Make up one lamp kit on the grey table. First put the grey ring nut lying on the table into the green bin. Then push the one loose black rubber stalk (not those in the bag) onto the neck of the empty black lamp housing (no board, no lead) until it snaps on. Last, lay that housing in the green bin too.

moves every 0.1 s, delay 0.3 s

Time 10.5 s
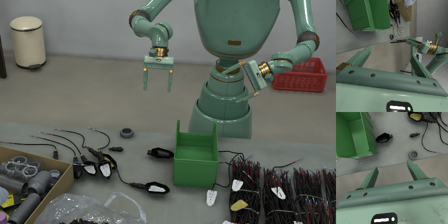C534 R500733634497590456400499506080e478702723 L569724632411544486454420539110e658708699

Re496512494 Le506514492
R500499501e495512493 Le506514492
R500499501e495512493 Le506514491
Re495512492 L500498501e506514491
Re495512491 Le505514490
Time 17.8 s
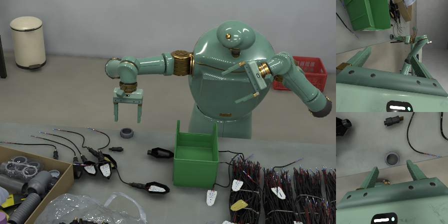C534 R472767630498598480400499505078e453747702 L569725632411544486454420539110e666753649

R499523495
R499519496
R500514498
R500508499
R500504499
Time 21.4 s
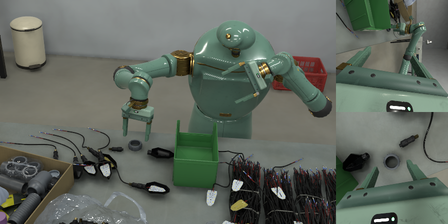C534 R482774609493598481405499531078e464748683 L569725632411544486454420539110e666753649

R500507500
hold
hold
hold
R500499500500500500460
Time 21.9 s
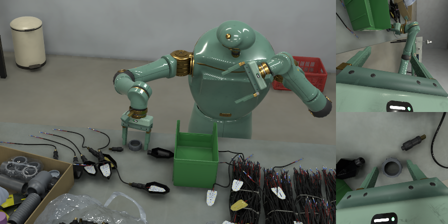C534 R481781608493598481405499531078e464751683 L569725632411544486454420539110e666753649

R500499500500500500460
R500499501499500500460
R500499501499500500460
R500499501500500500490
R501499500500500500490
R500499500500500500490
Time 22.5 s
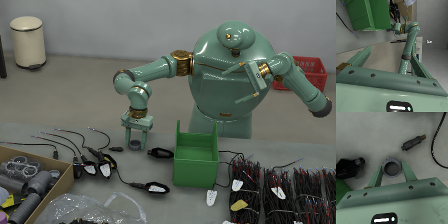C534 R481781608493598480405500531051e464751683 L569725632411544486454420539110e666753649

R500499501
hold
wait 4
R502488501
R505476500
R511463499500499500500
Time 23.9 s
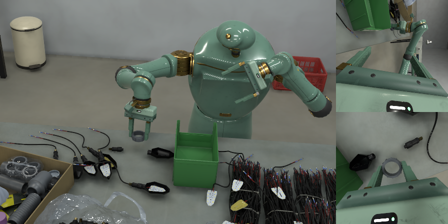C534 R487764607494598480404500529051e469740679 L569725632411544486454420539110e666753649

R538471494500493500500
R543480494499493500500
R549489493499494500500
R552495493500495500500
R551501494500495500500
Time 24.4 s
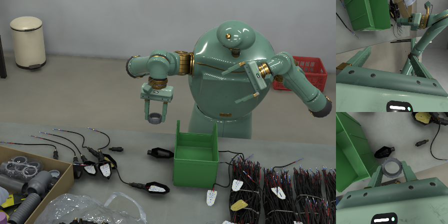C534 R504744604496598480401499517051e483726672 L569725632411544486454420539110e666753649

R548505494500495499500
R540515495
R531525497499498500500
R520528498499498500500
R511523499
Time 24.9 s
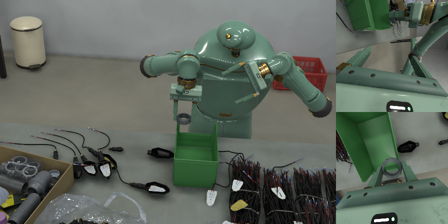C534 R530744601498598480400499507051e496725664 L569725632411544486454420539110e666753649

R505513501
hold
hold
hold
R500506501
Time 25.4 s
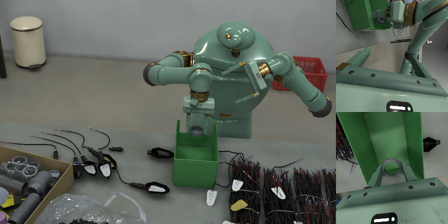C534 R538756600498598479400499505051e496731662 L569725632411544486454420539110e666753649

R502514503500501500500
R503523504
R503530504501501500500
R502534502
R501533501
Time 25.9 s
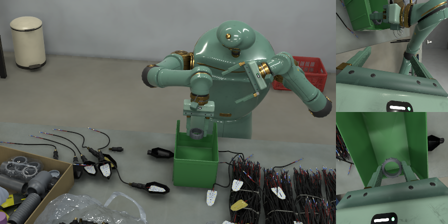C534 R539761601498598479400499506051e494734662 L569725632411544486454420539110e666753649

R500527501e495522500
R500520501
R500512501
R500507501499500500517
hold
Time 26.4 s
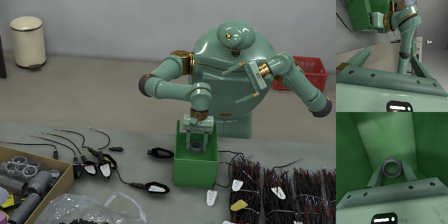C534 R539777601498598480400499507051e492744661 L569725632411544486454420539110e666752649

R500500501
hold
hold
hold
R500489501
R500477501
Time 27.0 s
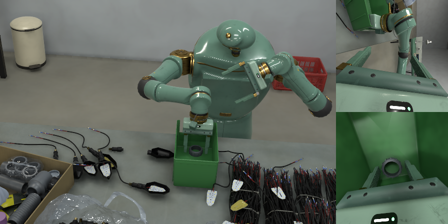C534 R539780601498598479400499507068e491746662 L569725632411544486454420539110e666753649

R500463503
R500453504
R500448503
R499449502501499500503
R493455503501497501500
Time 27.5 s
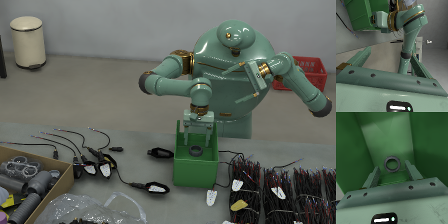C534 R539766602498598479400500507068e493737662 L569725632411544486454420539110e666753649

R485463505501493501491
R473475508501487501500
R463487509502481502486
R455495510503477503500
R451500511504476503495e474501515
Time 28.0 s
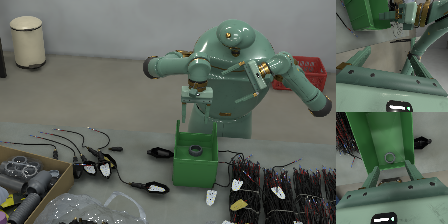C534 R533744604499598481400498496062e494724666 L569725632411544486454420539110e666753649

R451503510504475503500e476499516
R452506507504474504497e480500515
R455512503504474504500e485505510
R457517500504473503500e488509505
R460520497504473503500e493511502
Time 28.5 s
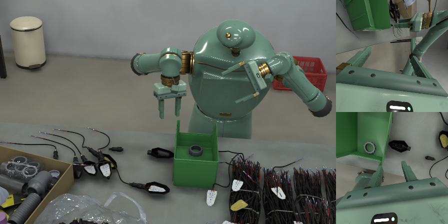C534 R507745608501599487412495452048e482725673 L569725632411544486454420539110e666753649

R462523494503473504495e497515496
R463525492503472504500e500518493
R463525493504472504500e503515492
R463525493504472504500e506514490
R464524492503473504497e510514489
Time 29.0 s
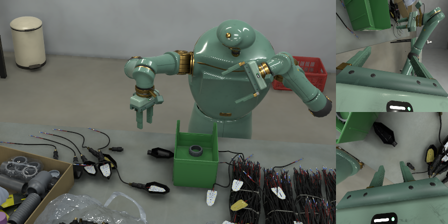C534 R485756605500600495447496415043e478732673 L569725632411544486454420539110e666752649

R471519494502478504507
R480513497501485503500
R490508497501492502500
hold
R501498500
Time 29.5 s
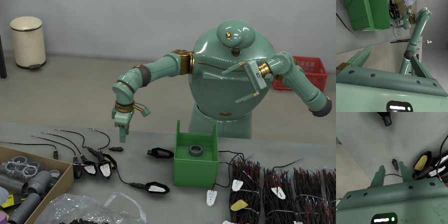C534 R468768601496600500487500401040e483737668 L569725633411544486454420539110e666752649

hold
hold
hold
hold
R499507501499498500500
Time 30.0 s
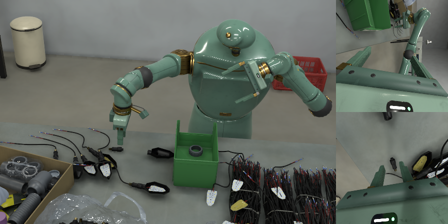C534 R468768601496600500490500401040e484737667 L569725632411544486454420539110e666752649

R498516501499497500500
R497523501499497500500
R499524500499497500500
R499518500
R500511501
R500504501500500500500
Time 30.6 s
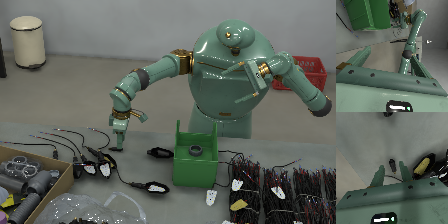C534 R467776601495600499494499400040e479744669 L569725632411544486454420539110e666752649

hold
hold
R500499501500500500460
hold
hold
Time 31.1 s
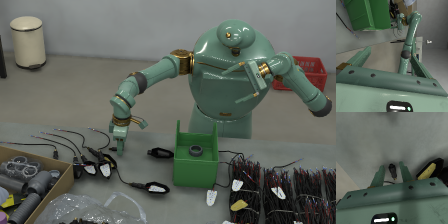C534 R467780601495600499495499400040e478746670 L569725632411544486454420539110e666752649

hold
hold
hold
R501489504
R502478507500502499500 L499499501500500500494
R508468510500506497500 L494500500
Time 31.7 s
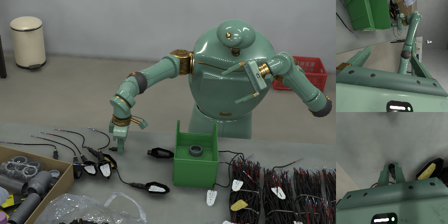C534 R467780601495600499495499400017e478746670 L569725632411544486454420539110e666752649

R515465511501512494500 L486501499500500500483
R523469512501518491500 L476503498
R529474512501523488500 L468503497499499500487
R531476511502526486500 L464504496
R533475510502527485500 L464504495500500500488
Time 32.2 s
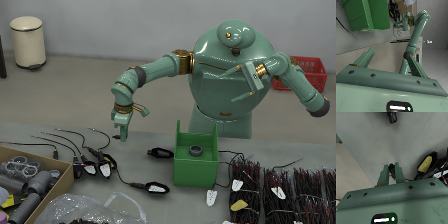C534 R473766605503600499478500402017e477738672 L563726631411544487454420538092e662752648

R533475510502527486500 L464504495e467501498
R533476510501527486500 L464503496499500501487e467502499
R532476510501527486500 L464504496499499501500
R532475510501526485500 L464504496500499500488
R533475510501526485500 L464504497
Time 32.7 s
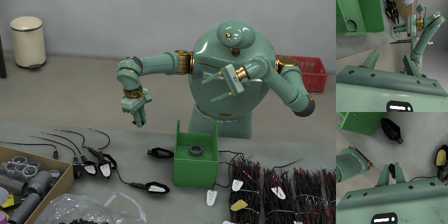C534 R490754611526597495436513424017e472731679 L543728628411545486454420539054e645752646

R532476509501527486500 L466503497499500501494
R532475508502527486500 L473503497
R531476507501526486500 L481502498
R525480506501521488500 L490500499500499500500
R517485505500515491500
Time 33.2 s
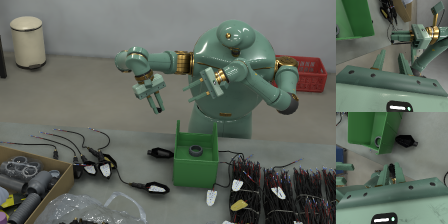C534 R507741616542588480413533463017e466729687 L525731626411544486454420539036e629750648

R510491503500508495500
hold
hold
hold
L497501500
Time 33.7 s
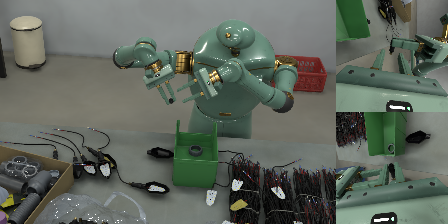C534 R515735618548583470412545484017e464728690 L523731625412544486454420539036e627749649

L493503500
L487506500
L484508500500500501500
L484509500
L486507499
L490504500
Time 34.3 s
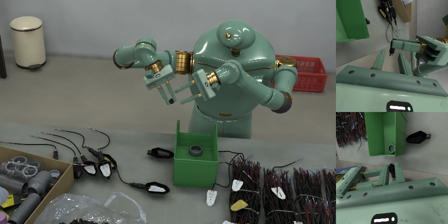C534 R515735618548583470412545484017e464728690 L519733625412544486454420539036e623750650

L494502500
L497501500
hold
hold
L501499501500500500464
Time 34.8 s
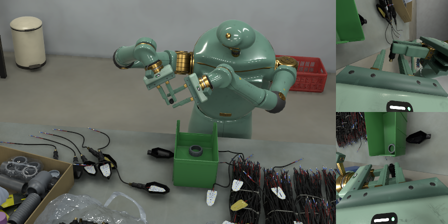C534 R515735618548583470412545484017e464728690 L513737624411544486454420538036e619751651

hold
hold
hold
hold
hold
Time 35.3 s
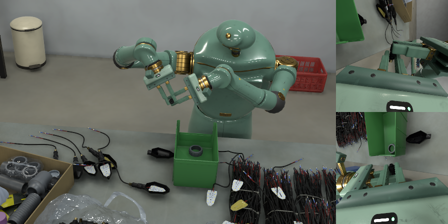C534 R515735618548583470412545484017e464728690 L513737624411544486454420538016e619751651

R500499501500500500517
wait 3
R500497498
R499494494
R496493489499498501504
R492494484499493503500
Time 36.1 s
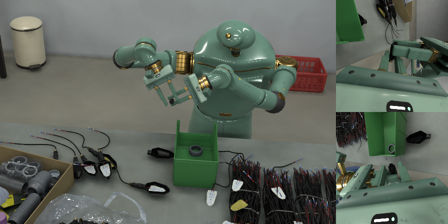C534 R515735618548583470412545484034e464728690 L513737624411544486454420538016e619751651

R488501483498487505510
R484510484496481508500
R481516485495477510508
R480518486496475510500
R481519486496474511509
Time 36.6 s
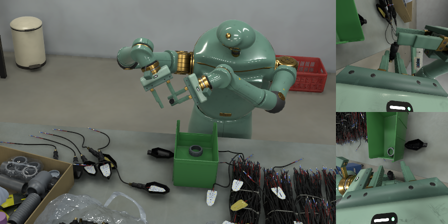C534 R510734610547584475413540471047e471726682 L513737624411544486454420538016e619751651

R481519486495473511500
R483520487495473511506
R487523488495474511500
R493526489495474511503
R498528491496474511500
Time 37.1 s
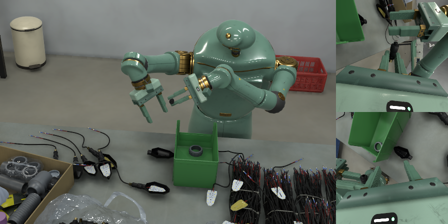C534 R500744602540591489432522430070e483727671 L513737624411544486454420538016e619751651

R503530491496474511500
R506531491495474511500
R506528493495477510503e500514496
R504521495497483507500e500510498
R503511497498489504500
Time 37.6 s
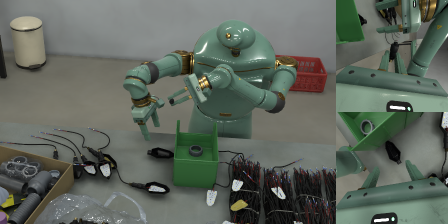C534 R498760596526597498471505405072e491734664 L513737624411544486454420538016e619751651

R502505498
hold
R500498502
hold
hold
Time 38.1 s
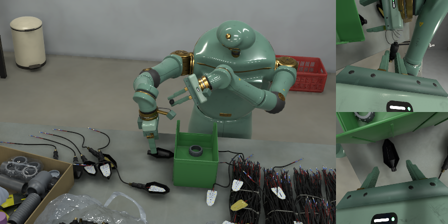C534 R500768593517598498493500400075e492737663 L513737624411544486454420538016e619751651

R501504501
R502510501
R504517501500499501500
R506521500
R506520500
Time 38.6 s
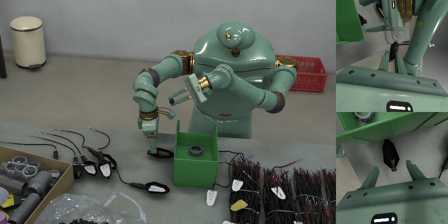C534 R500769594517598498493499400075e490738663 L513737624411544486454420538016e619751651

R504516501
R503510501
R502506500
hold
hold
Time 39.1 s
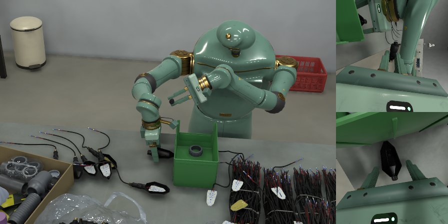C534 R502779594516599498494499400075e487745664 L513737624411544486454420538016e619751651

R500499501500500500460
R500499501500500500460
R500499501500500500460
R500499501500500500490
R500499501499500500490
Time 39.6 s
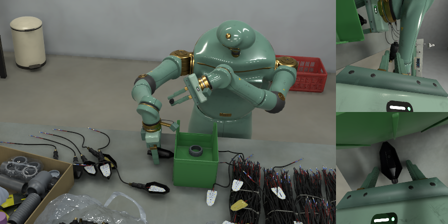C534 R502780594517599499494500400052e488745664 L513737624411544486454420538016e619751651

R500499501499500500490
hold
hold
hold
hold
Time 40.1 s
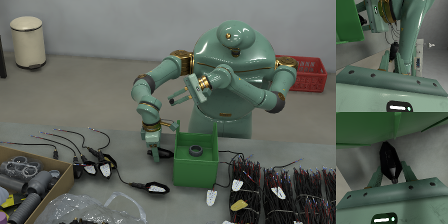C534 R502780594517599498494499400051e487745664 L513737624411544486454420538016e619751651

R497489502
R493477504500501499500
R491464507501505497500
R492458508501510495500
R497458506501516493500
R501460505502522490500
R505462504502526488500
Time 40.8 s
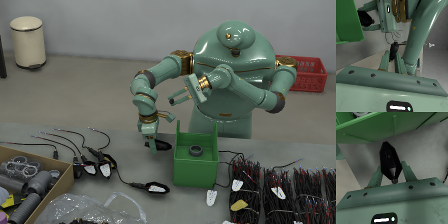C534 R499767596521598497486500401051e487738665 L513737624411544486454420538016e619751651

R506462503502527487500
R506462503502527487500
R507463502502527487500
R509468502502527487500
R512475501502527487500
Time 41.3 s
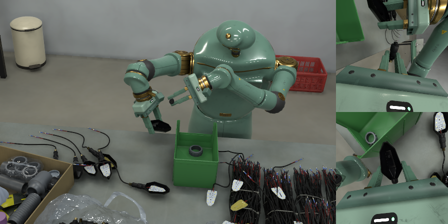C534 R501747598537592487444511418051e485728669 L513737624411544486454420538016e619751651

R516482502502527487500
R520487502502527487500
R521490502501527487500
R521492503501525488500
R517495507501520490500
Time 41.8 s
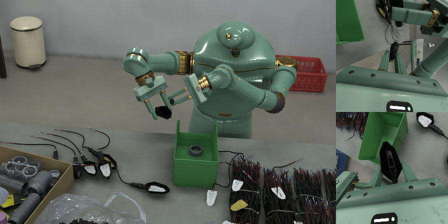C534 R509735598547583469416531456051e476727676 L513737624411544486454420538016e619751651

R512498511501514493500
R506500512500507496500
R502501511
R500501507
hold
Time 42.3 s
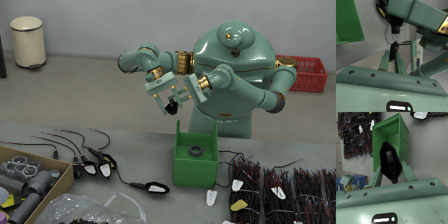C534 R516733602547576455412545485051e468729684 L513737624411544486454420538016e619751651

hold
hold
R500498502
R500498503499499500500
R500498505
R500499506499499499500
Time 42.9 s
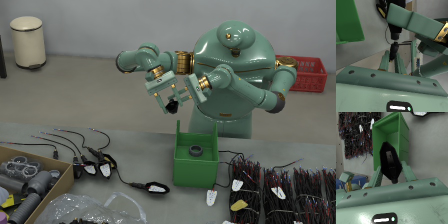C534 R516734604547576455412545485051e467730685 L513737624411544486454420538016e619751651

R500498505
R500498504
R500497503
R500497503
R500496502
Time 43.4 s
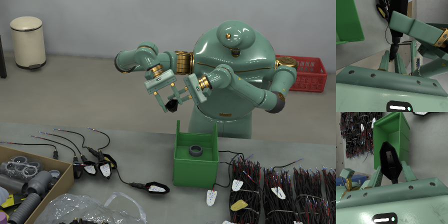C534 R516733606548575455413546483051e465730687 L513737624411544486454420538016e619751651

R500497502
R499498502
R498499502
R498499501
R498500501
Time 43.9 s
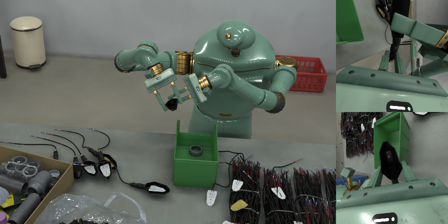C534 R516733606548575455413546483051e465730687 L513737624411544486455420539016e619751651

R499499501
R500498502498501500500
R500497502494503499500
R499496502490505499500
R498496502488506499500
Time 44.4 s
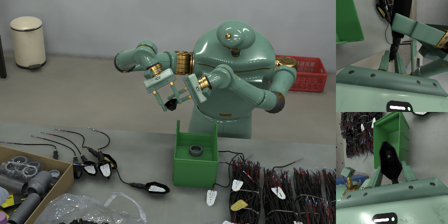C534 R516733606548574454413546483051e465731687 L513737624411544486454420539016e619751651

R499496502488506498500
R500498502492503498500
R500498501
hold
hold
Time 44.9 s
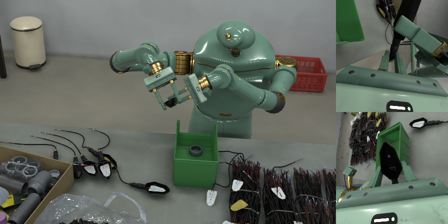C534 R515731607545563437413545483051e459735694 L513737624411544486454420538016e619751651

R500500502
R500500502501500500500
R501500503503499500500
R501501504504498500500
R501501505505498499500
R501501505504499499500
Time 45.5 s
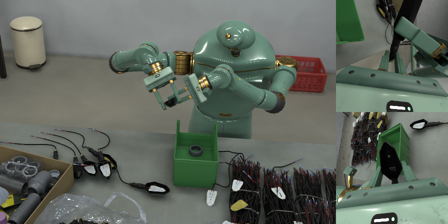C534 R515732607546563437413546483051e459735694 L513737624411544486454420538016e619751651

R501500504503499500500
hold
R501499501
R501499500
R501498498
